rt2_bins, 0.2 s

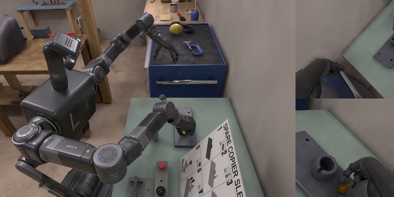R 569 129 856, -1 6 -100, 87 49 2, 13, tips 10 28 124, 22 67 125, 7 45 70, -10 42 61, -22 41 55. L 393 430 1058, 0 0 -100, -100 0 0, 96, tips 15 12 123, 21 -106 124, 4 -106 125, -13 -107 122, -28 -104 102. Base. Camera 644 -536 1617, -27 72 -64, 95 31 -6

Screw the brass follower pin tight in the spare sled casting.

0 128 128 128 128 128 128 248 126 132 128 131 124 128 128 128 128 128 128 128 128 128 128 128 128 128 128 128 128 0 128 128 128 128 128 128 128 128 128 128 128 128 128 128 128 128 128 128
